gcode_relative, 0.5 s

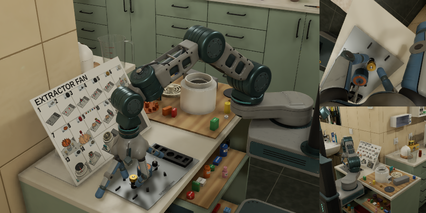R 390 527 46, 0 -1 -100, 98 -22 0, 37, tips 0 -26 157, 125 0 137, 0 30 159, -126 0 136. Base. Camera -176 1286 797, 46 -75 -47, -86 -51 -1

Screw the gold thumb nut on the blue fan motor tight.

G91 G1 X-0.4 Y-3.4 Z-0.3 A0.4 B0.2 C42.1 S33.4
M100 (thumb) 0.0 3.1 0.7
M100 (middle) 0.0 -0.9 -0.2
M100 (ring) 1.1 0.0 1.1
